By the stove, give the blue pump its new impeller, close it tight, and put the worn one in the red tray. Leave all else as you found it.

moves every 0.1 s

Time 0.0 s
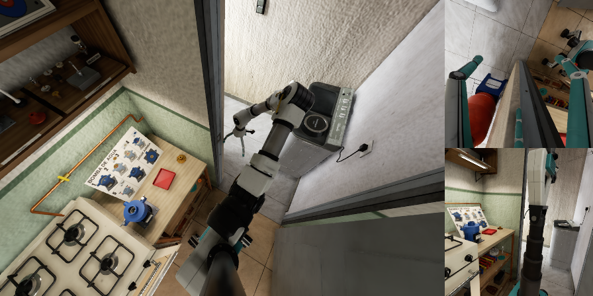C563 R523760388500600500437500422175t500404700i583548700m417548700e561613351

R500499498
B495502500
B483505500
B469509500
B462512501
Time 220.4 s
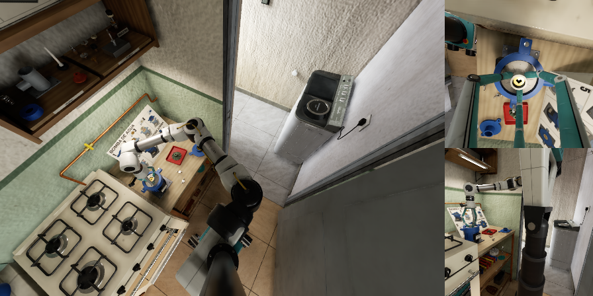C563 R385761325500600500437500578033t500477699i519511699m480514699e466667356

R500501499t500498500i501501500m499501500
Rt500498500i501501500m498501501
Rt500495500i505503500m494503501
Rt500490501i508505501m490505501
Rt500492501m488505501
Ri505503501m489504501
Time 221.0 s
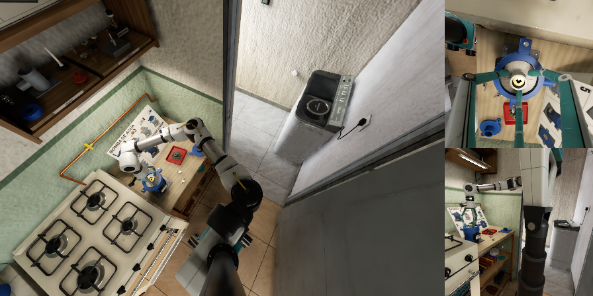C563 R385761325500600501437500578052t500468699i527516699m471517699e466667356

R501501499m492502500
Rt500498500i503502500
Ri503502500m497501500
Rt500497501
Rt500497501i503501501m498501501
Rt500502500i497498500m502499500
Rt500507498i490494498m509495498
Rt500510498i487492497m512493498
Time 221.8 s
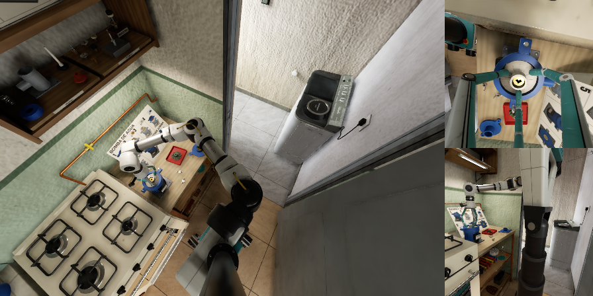C563 R385761325500600500437500578050t500470699i526515699m471516699e466667356

Rt500505499i492496499m509495499
R500496498t500498501i501501501m501500501
R500490498t500501501i499500501m500500501
R500481498i500500501m499501501
R500472499t500493501i508505501m493504501
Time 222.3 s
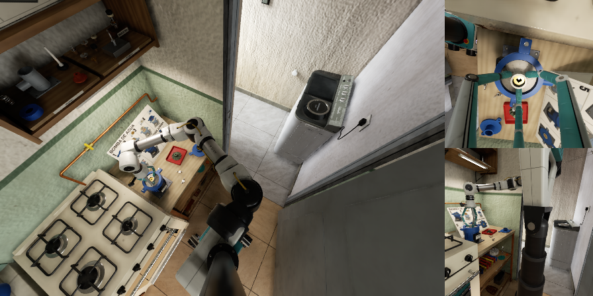C563 R386759325500600500437500578036t500476699i520512698m478513699e466666356

R503468502i509505501
R508468507
R516473515500501500500e518483513
R524480524500502500500
R530488530500503500500t500498500i502501500m498501500
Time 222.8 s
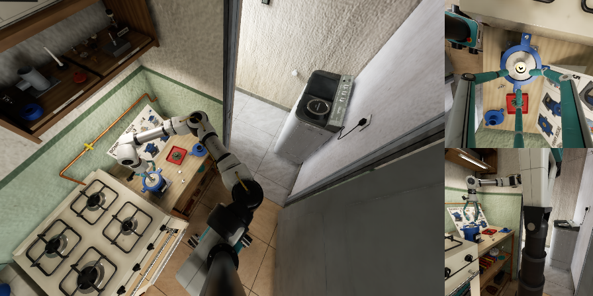C563 R390747330500600501438499578054t500467700i529517699m471517699e472659360

R532494532500503499500
R531498531500503499500t500496500i503502500m497502500
R531500530500503499500
R530502528t500496500i504502500m497502500
R528504526500502500500
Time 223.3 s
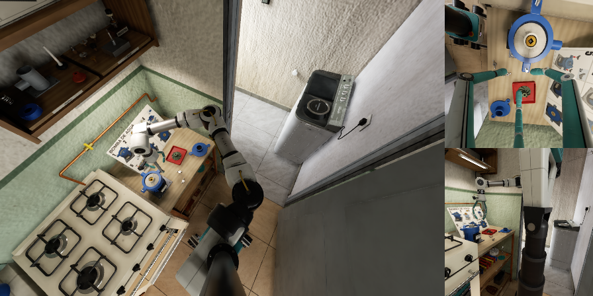C563 R402746343500600500441500581062t500462700i532519699m468519699e487658366

R523504522500502500500t500497500i504502500m496502500
R518504517500503500500
R511502511m498501500
R506501505t500499500
hold
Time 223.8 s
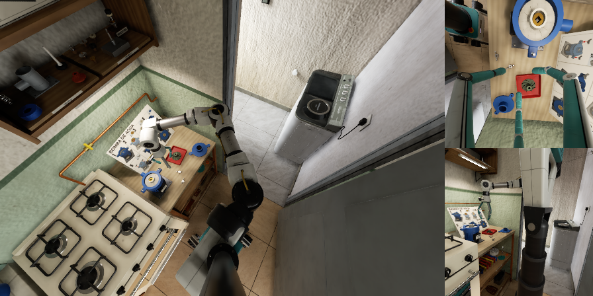C563 R409748350500600500444500583070t500459699i536521699m464521699e494658368

hold
hold
R504499502500501500500
R509500506500502500500
R516502513500503500500
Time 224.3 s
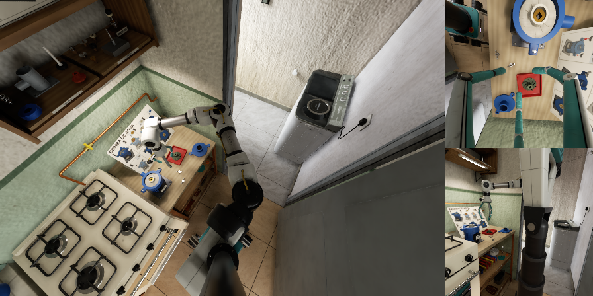C563 R411748351500600500445500583070t500459699i536521699m464521699e496658369

R523504519500503500500
R527506524500503500500
R530508529500503500500
R532511531500503500500e533501504
R532512532501503499500
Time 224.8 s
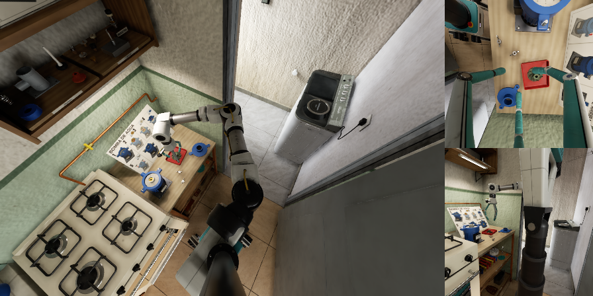C563 R423752362500600500449500586070t500459699i536521699m464521699e508660371

R532512531
R532512530501503500500
R533513529500503500500
R533514529500503500500
R533516530500503500500
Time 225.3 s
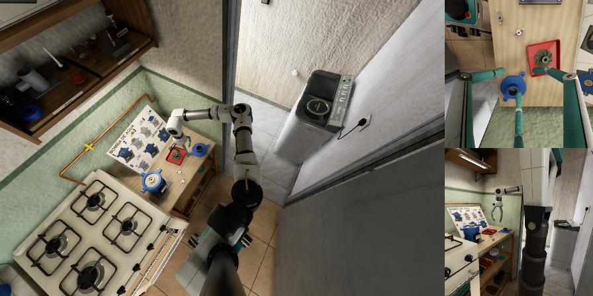C563 R436759375500600500452500588070t500459699i536521699m464521699e520661371

R533517531
R534520532500503500500
R533522531
R529524529500503500500
R524526524
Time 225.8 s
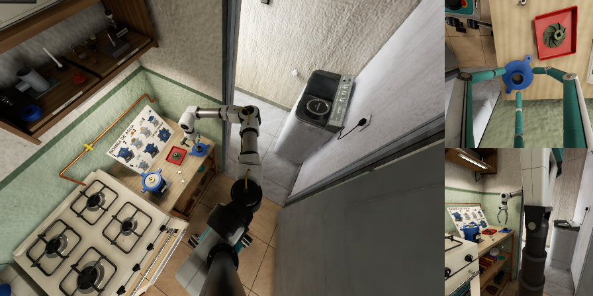C563 R449768388500600499455501589070t500459699i536521699m464521699e530664370

R517527518501502500500
R511528512
R506525507
R504520503
R502512501
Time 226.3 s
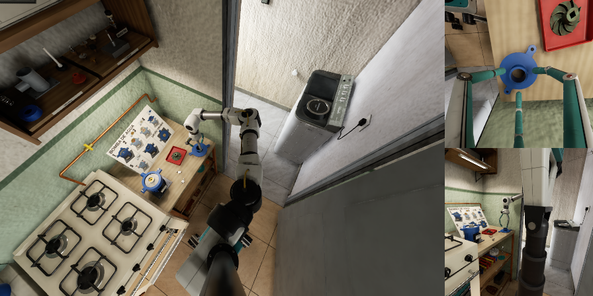C563 R453779393500600500456500590070t500459699i536521699m464521699e530668369

hold
hold
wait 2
R500501498
R500504498
R500508498
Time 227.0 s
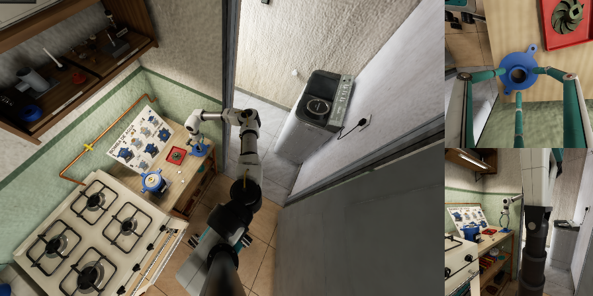C563 R453780393500600500456500590070t500459699i536521699m464521699e530669369

R500511498
R500512498e494504500
R501512498
R500512499
R500512498
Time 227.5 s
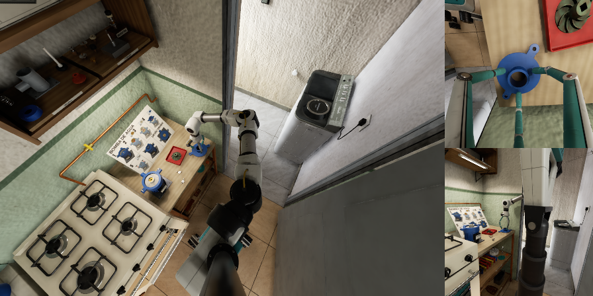C563 R453786393500600500456500590070t500459699i536521699m464521699e528670369

R500511498
R500508499
R500505499
hold
hold
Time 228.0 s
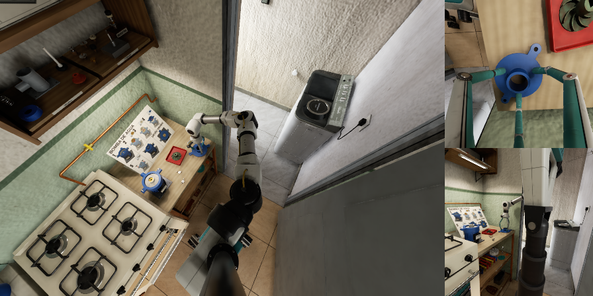C563 R453790393500600500456500590070t500459699i536521699m464521699e527672369

hold
Rt500503500i498499500m502499500
Rt500505500i496498500m504498500
Rt500505500
Rt500505500i496498500m504498500
Rt500505500i496498500m504498500
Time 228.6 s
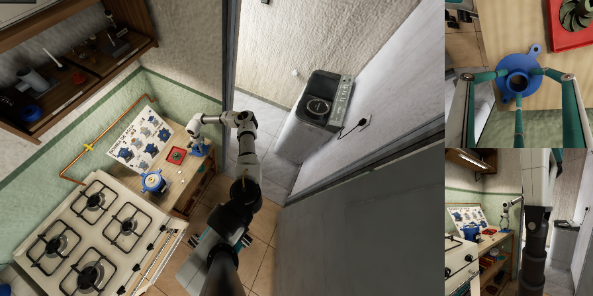C563 R453790393500600500456500590059t500465700i531518699m469518699e527672369

Rt500505500i496497500m504498500
Rt500505500i496497500m504497500
Rt500505500i496497500m504497500
Rt500500499i496498500m504497500
Rt500499500i496498500m499500500
Rt500502500i499500500m501499500
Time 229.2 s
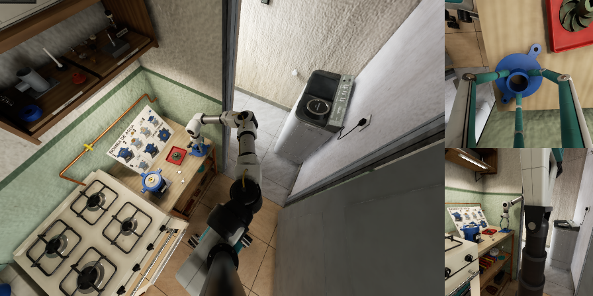C563 R453790393500600500456500590050t500468700i526514700m472516700e527672369

Rt500513497i487493496m514492496
Rt500523494i474485491m528484491
Rt500530490i465480485m536479485
Rt500528491i466480486
hold
Rm535478486
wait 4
R500497498
hold
hold
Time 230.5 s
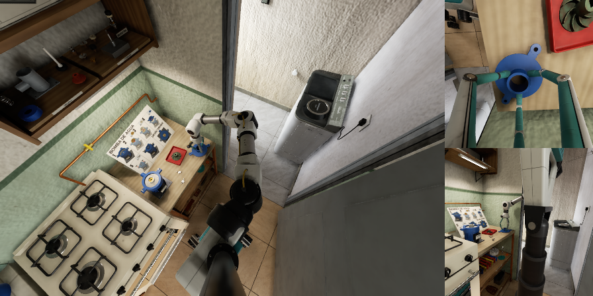C563 R453790393500600500456500590045t500472698i524514699m474516699e527672369

R500491498
R500485498
R500476498
R501469497
R498461496500499500500i466481486
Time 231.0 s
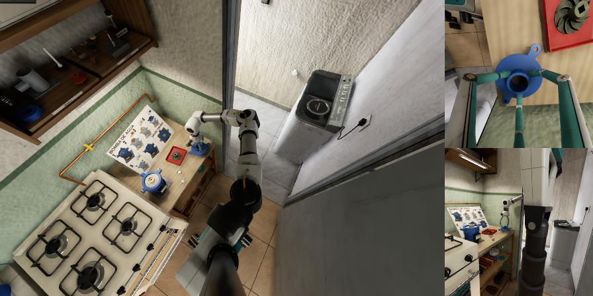C563 R453782393500600500456500590045t500472698i524514699m474516699e529670369

R495458493500498500500
R491457489500496500500
R486458483500494499500
R481459478500492499500
R477460473500491499500
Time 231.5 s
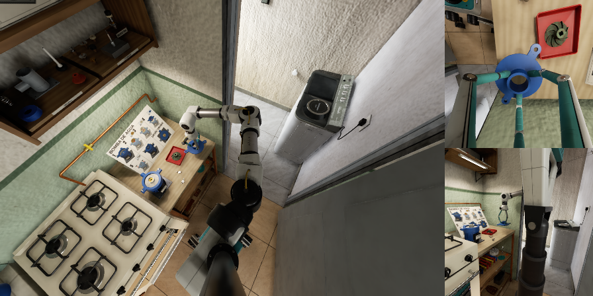C563 R448766387500600501450500587045t500472698i524514699m474516699e530664369

R475462471500491500500
R474465471500491500500e484488503
R474469471500492500500
R474473471500492500500
R473476470499492500500
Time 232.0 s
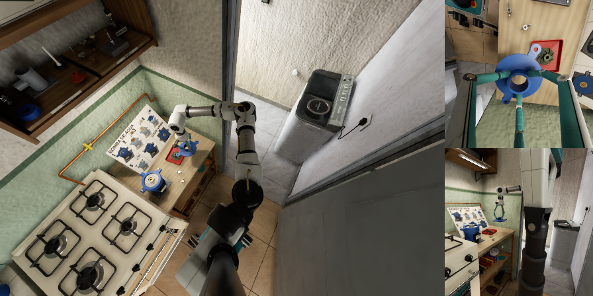C563 R437752376500600501440499580045t500472698i524514699m474516699e524658371

R472478470500491500500
R471479469500491500500
R470480468500491500500
R469481467500492500500
R468483466500492500500t500526492i465482486m534477486
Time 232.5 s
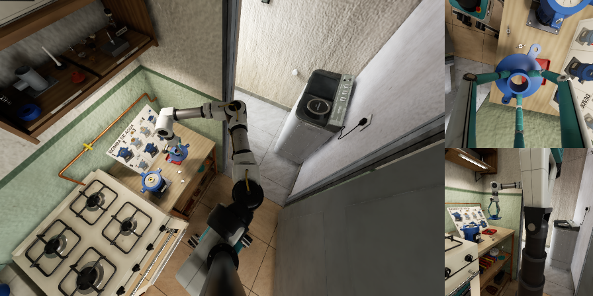C563 R424745364500600500430500571045t500472698i524514699m474516699e513656371

R467484466500492500500
R468486465500492500500
R467488465500491500500e465496494
R467491465500491500500
R466493465500491500500
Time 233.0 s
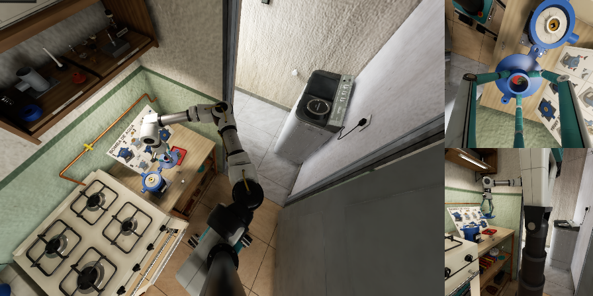C563 R411742351500600500422500562045t500472698i523515699m473516699e498656369

R466496464500492500500
R464496463500492501500
R463497462500492501500i467481486m536479486
R463498462500493501500
R465499462500495500500
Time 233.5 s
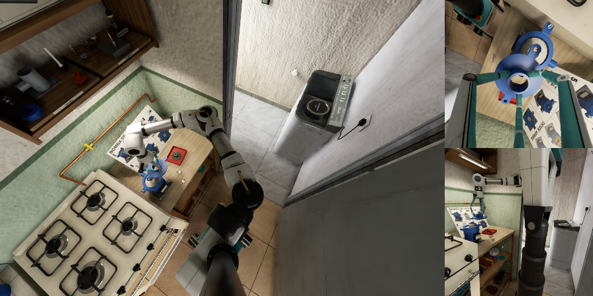C563 R396742336500600500415500553045t500472698i523514699m474516699e481657364

R469499464
R474500468e470500484
R480505475500499501500
R487511482
R492516489
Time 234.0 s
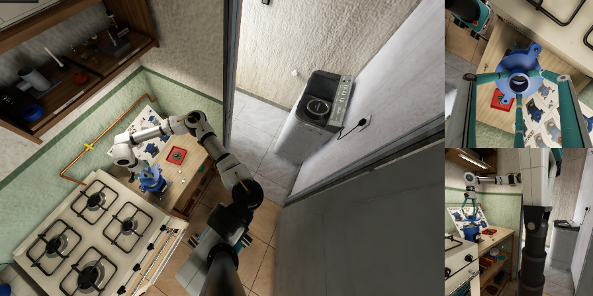C563 R387744326500600500414500551045t500472698i523514699m474516699e469658358

R496517493
R498512496
hold
hold
hold
hold
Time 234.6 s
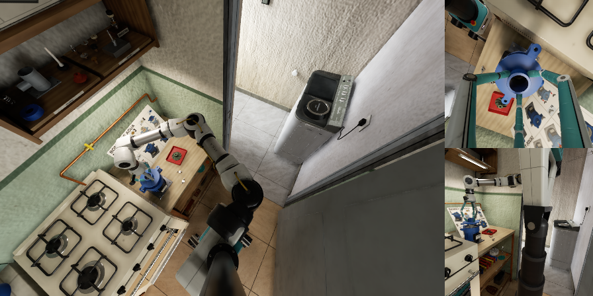C563 R386749325500600500414500551045t500472698i523514699m474516699e467661357

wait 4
R500500499501502500500
R500502499501503500500
R499503499
R499503499500502500500
R499503499
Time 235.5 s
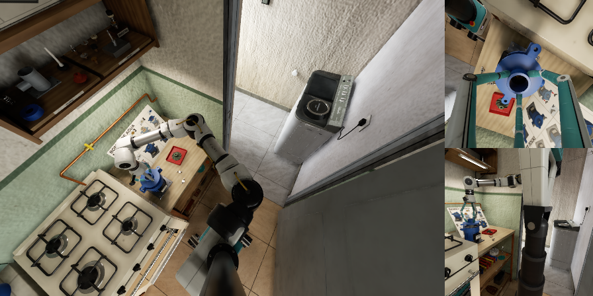C563 R385751325500600500416500554045t500472698i523514699m474516699e467661357

R500503499
R500502498
R500502498
R500502498
R501504498
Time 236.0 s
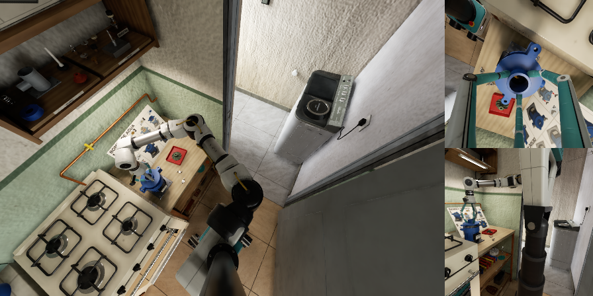C563 R385752325500600500416500554045t500472698i523514699m474516699e466662356

R500506498
R500507498
R500508498
R500509498
hold
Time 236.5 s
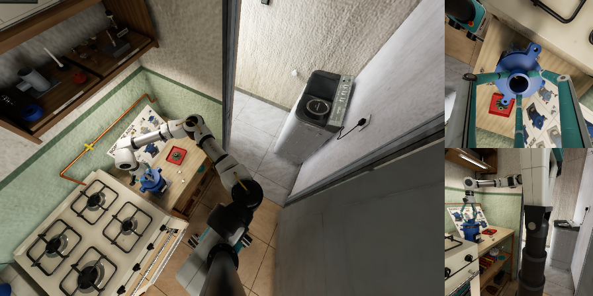C563 R384752326500600501416499554044t500472698i523514698m474516699e465662357

hold
R500507498t500527492i468480487
R501505498
R501503498
R500501498
R500499498
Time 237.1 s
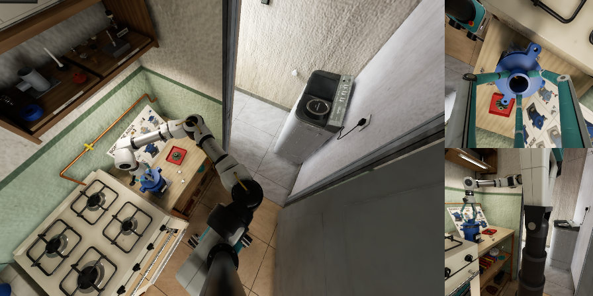C563 R384752325500600501416500554044t500472698i523514698m474516699e465662356

R500497498
hold
hold
hold
R501497497
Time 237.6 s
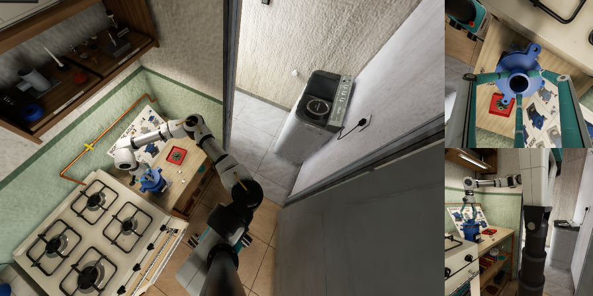C563 R385752325500600500416500554045t500472698i523514699m474516699e466662356

R502497497
hold
R501497498i466481486m534478486
R501498498
R500499498
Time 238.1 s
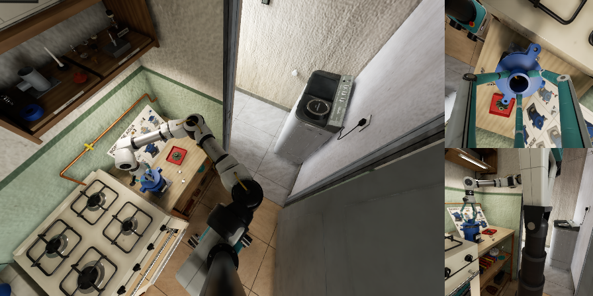C563 R385751325500600500416500554045t500472698i523514699m474516699e467662356

R500501498
R500502498
R500502498
R500501498
hold
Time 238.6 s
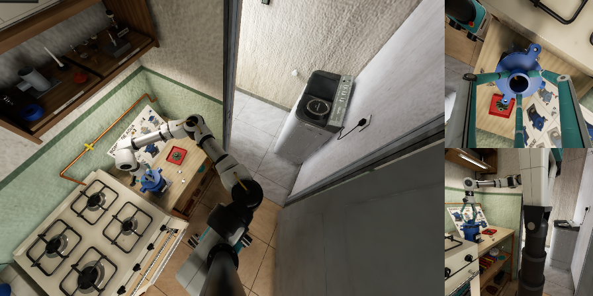C563 R385753324500600500416500554045t500472698i523514699m474516699e467663356

R500499499
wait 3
R501499498
R501501498
R501502498
R501502498
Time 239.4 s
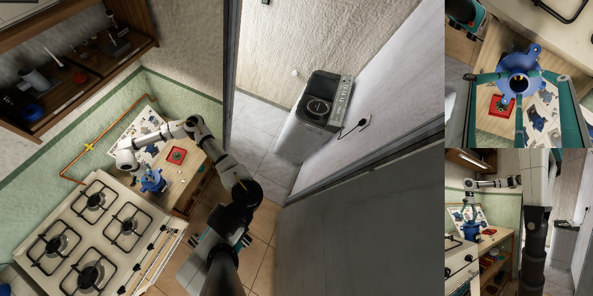C563 R385754324500600500416500554045t500472698i523514699m474516699e467663356

R501501498
R501501498
R501502498
R500503498
R500503498
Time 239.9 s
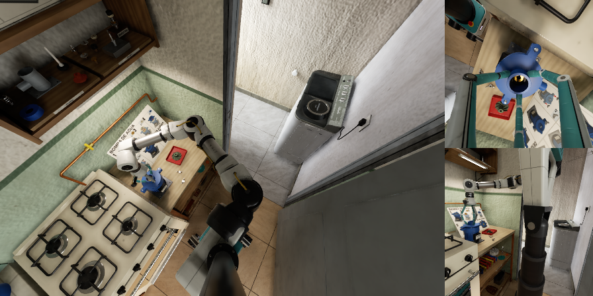C563 R386755324500600500416500554045t500472698i523514699m474516699e467664356

R500502498
R500502498
R500502499
hold
hold
